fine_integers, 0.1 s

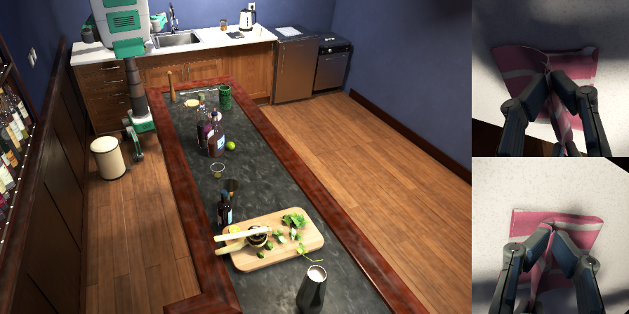R 392 -57 968, 0 34 -94, -1 94 34, 4. L 509 -59 967, -1 34 -94, 1 -94 -34, 5. Base. Camera -2947 513 2069, 69 -38 -62, -49 -87 -1
39238,-5707,96758,181,-30946,-5366,438,50878,-5927,96701,-27939,-145,123,452,0,0,0

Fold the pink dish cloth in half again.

38969,-5261,96216,182,-30940,-5387,350,50613,-5957,96142,-27928,-144,120,388,1,-4,-1
